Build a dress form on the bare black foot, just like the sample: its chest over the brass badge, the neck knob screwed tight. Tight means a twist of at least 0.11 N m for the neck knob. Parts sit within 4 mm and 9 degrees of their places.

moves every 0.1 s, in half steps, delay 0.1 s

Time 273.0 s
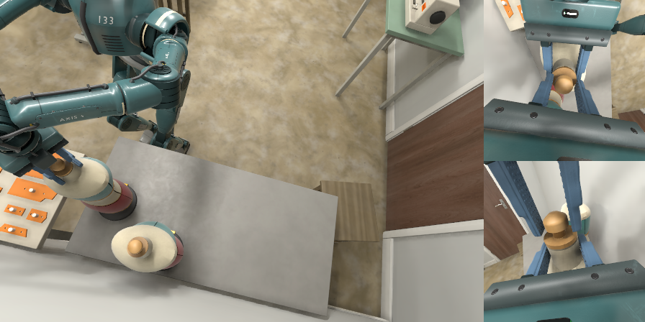C568 R420670297582521446445501417048e337660391 L416660299500600499550501586039e476628339

L500500500500388500500
L500502500500390500500e501488507
L500500500500390500500
L499498501500390500500e498486510
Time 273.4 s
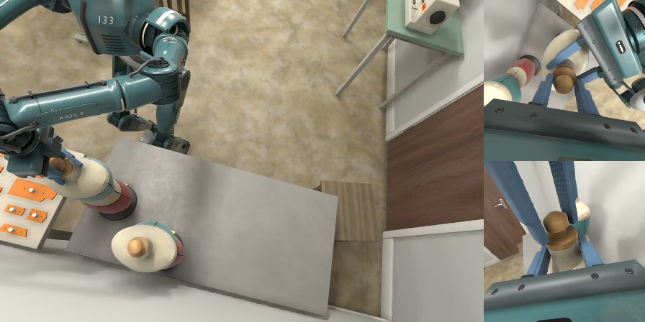C568 R420670297582521446445501417048e337660391 L416660299501600499479501598039e476626340

L500500500500388500500
L501500499499388501500e501486510
L501500499499388501500
L501500501500390500500
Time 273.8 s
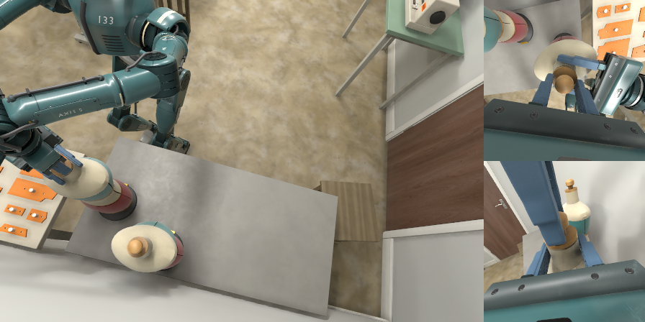C568 R420670297582521446445501417048e337661391 L416660299501600499408501540039e475623343

L500500500501390501500e498486510
L501500499501388501500
L500498500500388500500
L500500500500388500500e495482512
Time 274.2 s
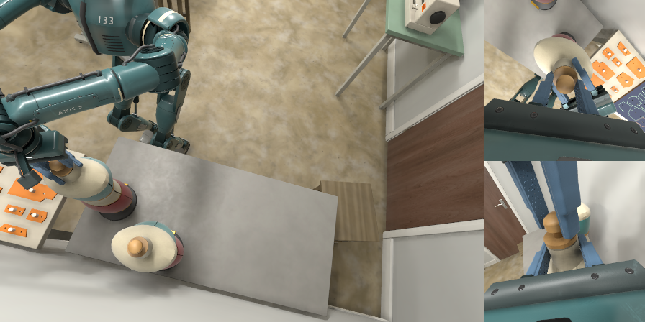C568 R420670297582521446445501417048e337661391 L416660299501600500409501459039e474620344

L500500500499390501500e500486508
L500498500499390501500
L500500500500388500500
L500500500500398500500e499502499
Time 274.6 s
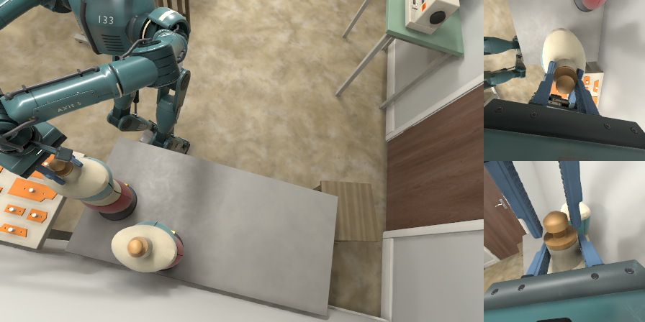C568 R420670297582521446445501417048e337660391 L417660299500600500459500409039e474618346

L500502500500434500500
hold
L499502499
hold
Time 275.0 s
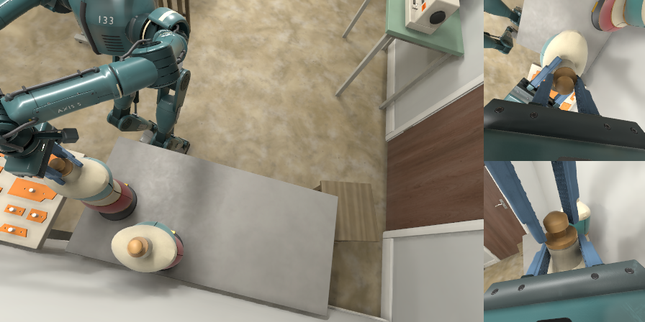C568 R420670297582521446445501417048e337660391 L417660299500600500498500400039e474618346

L499500501500500500484
hold
hold
L500500500
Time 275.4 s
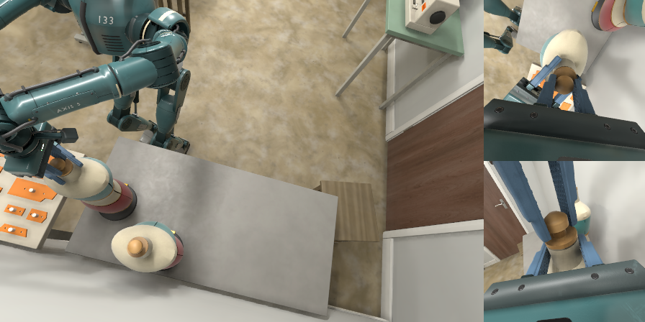C568 R420669297582521446445501417048e337660391 L416660299500600500498500400029e474618346

hold
L500500500500500500492
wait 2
L500500500500548500500
L500500500500594500500
L501500501500610500500
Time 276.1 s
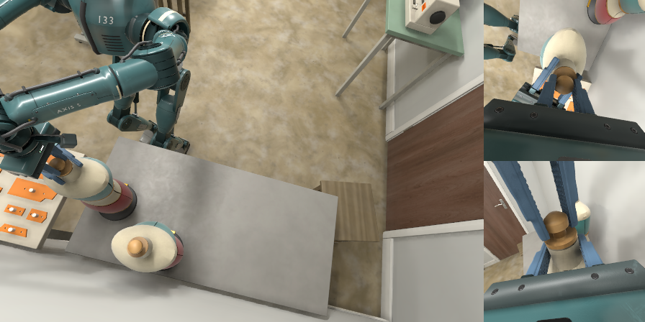C568 R420669297582521446445500417048e337661391 L416660299500600500464500407029e474620344

L500500500500610500500e505512490
L500500500500610500500
L500500500500612500500
L501500501501610499500e502512493
